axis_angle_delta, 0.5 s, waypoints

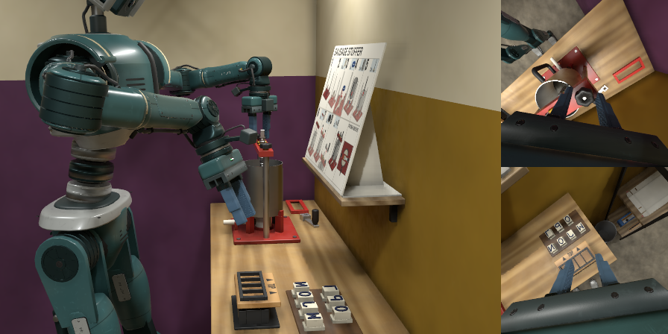R 392 -266 1026, 41 -10 -91, -23 -97 0, 40. L 370 405 1081, 0 -1 -100, 65 76 -1, 43. Base. Camera 504 -1284 1326, -10 98 -20, 100 9 -1

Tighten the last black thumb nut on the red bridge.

left position: 0.0 0.0 0.0; rotation: -0.35 0.70 -0.62 0.1; gripper: 4.0
base: 0.0 0.0 0.0
